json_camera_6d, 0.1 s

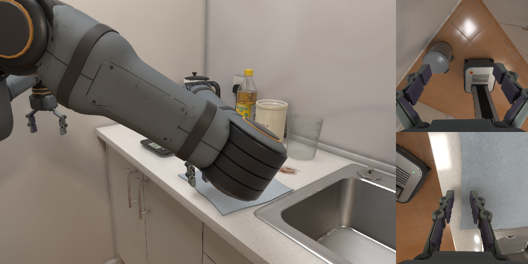R 2 121 771, 2 90 43, 87 -23 44, 30. L -550 5 1056, -2 95 32, 99 6 -13, 106. Camera 412, 1 -95 -32
{"right": {"position": [0.002, 0.121, 0.771], "rotation": [-0.494, -0.367, 0.788, 0.869, -0.227, 0.439], "gripper": 0.030}, "left": {"position": [-0.550, 0.005, 1.056], "rotation": [0.144, -0.312, 0.939, 0.989, 0.061, -0.131], "gripper": 0.106}}

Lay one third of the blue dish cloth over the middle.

{"right": {"position": [0.002, 0.120, 0.771], "rotation": [-0.495, -0.366, 0.788, 0.869, -0.225, 0.441], "gripper": 0.030}, "left": {"position": [-0.550, 0.005, 1.056], "rotation": [0.144, -0.313, 0.939, 0.989, 0.060, -0.132], "gripper": 0.106}}
